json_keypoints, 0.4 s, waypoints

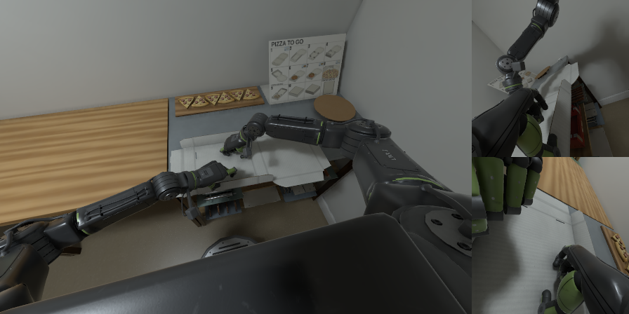R 484 -106 822, -6 -12 -99, 45 88 -13, 29, tips 16 16 107, 16 77 107, 6 44 75, -10 40 66, -22 39 60. L 353 -41 871, 13 -38 -91, -29 87 -40, 30, tips 13 -16 107, 16 -78 108, 6 -44 74, -10 -40 66, -21 -39 60. Base. Head -13 56. Camera 89 -17 1431, 54 -12 -83, -22 -97 0
{"right": {"points": [491.0, -91.0, 940.6, 472.6, -127.3, 825.0, 495.1, -83.7, 818.4], "thumb": [16.0, 15.9, 107.2], "index": [16.1, 77.2, 106.5], "middle": [6.0, 43.6, 74.5], "ring": [-9.8, 40.3, 65.9], "little": [-21.6, 39.1, 59.8]}, "left": {"points": [337.8, 5.0, 980.7, 345.8, -19.4, 860.9, 360.3, -62.7, 881.1], "thumb": [12.6, -16.0, 106.7], "index": [16.0, -78.1, 107.7], "middle": [6.1, -43.8, 74.2], "ring": [-9.9, -40.2, 66.3], "little": [-21.0, -39.2, 60.0]}, "base": [0.0, 0.0, 0.000], "head": [-0.226, 0.984]}

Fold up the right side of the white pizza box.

{"right": {"points": [488.9, -88.8, 927.1, 466.8, -131.6, 813.7, 491.9, -82.3, 804.1], "thumb": [15.9, 16.0, 107.2], "index": [14.2, 90.3, 111.7], "middle": [6.0, 43.6, 74.6], "ring": [-9.9, 40.3, 65.9], "little": [-21.4, 39.1, 59.9]}, "left": {"points": [314.5, 6.5, 1000.1, 322.9, -17.9, 880.4, 337.2, -60.7, 900.3], "thumb": [14.0, -15.1, 106.7], "index": [15.7, -77.9, 107.9], "middle": [6.9, -43.8, 74.3], "ring": [-10.1, -39.7, 66.4], "little": [-21.0, -39.2, 60.8]}, "base": [-0.3, 0.1, 0.000], "head": [-0.222, 0.987]}
